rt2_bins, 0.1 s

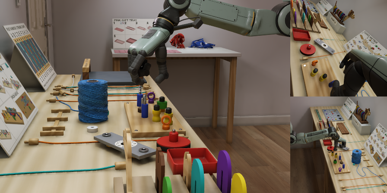R 586 148 118, 0 0 -100, 70 71 0, 29, tips 22 22 132, 22 87 130, 7 53 90, -13 48 80. Camera 514 1228 318, 7 -97 -21, -100 -8 1

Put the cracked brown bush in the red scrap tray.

0 131 117 128 128 128 135 201 129 130 128 129 123 126 128 128 126 128 128 126
